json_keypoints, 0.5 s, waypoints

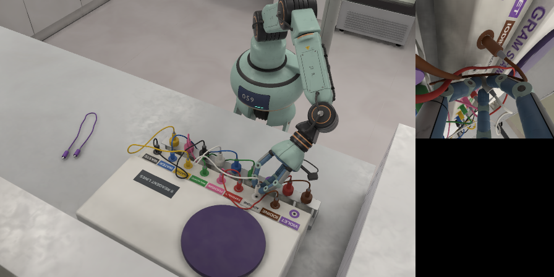R 660 274 155, 68 -36 -64, 63 -17 76, 11, tips 0 -14 147, 13 4 147, -12 4 147. Base. Camera 1347 487 1027, -62 -35 -70, -49 87 1
{"arm": {"points": [578.9, 317.0, 231.6, 650.7, 276.8, 143.0, 669.9, 271.4, 166.2], "thumb": [0.0, -13.8, 146.6], "index": [12.9, 3.9, 147.2], "middle": [-11.9, 4.4, 146.5]}, "base": [0.0, 0.0, 0.000]}

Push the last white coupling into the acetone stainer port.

{"arm": {"points": [579.5, 318.6, 230.8, 654.6, 277.5, 146.2, 667.1, 274.0, 161.4], "index": [2.3, 3.4, 143.1], "middle": [-2.8, 3.1, 142.7]}}
